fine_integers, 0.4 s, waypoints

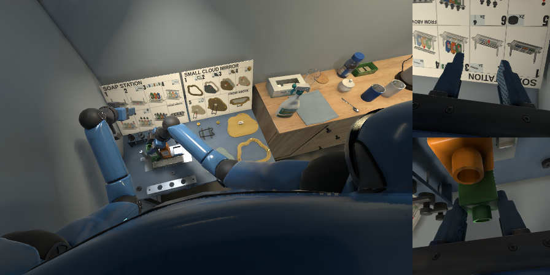R 484 183 127, 0 64 -77, -100 0 0, 44. L 622 231 276, 66 -21 -72, 29 96 0, 48. Base. Camera 91 -15 902, 44 -11 -89, -24 -97 0
48358,18257,12664,-18192,18210,6587,4372,62199,23098,27611,3520,23602,-1470,4831,0,0,0

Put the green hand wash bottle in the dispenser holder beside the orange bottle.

48306,18206,11267,-18180,18207,6578,3301,62207,23081,27611,3521,23603,-1469,4831,1,2,-2
